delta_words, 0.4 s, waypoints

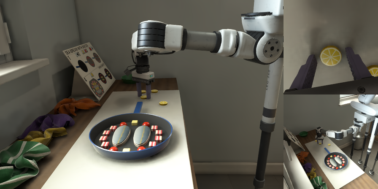R -10 365 1084, 0 100 0, -70 0 72, 53. Base. Camera 391, -2 31 95, 100 6 0

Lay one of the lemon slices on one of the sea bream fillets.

R right 0 tipaway 0 close 19 B500500500
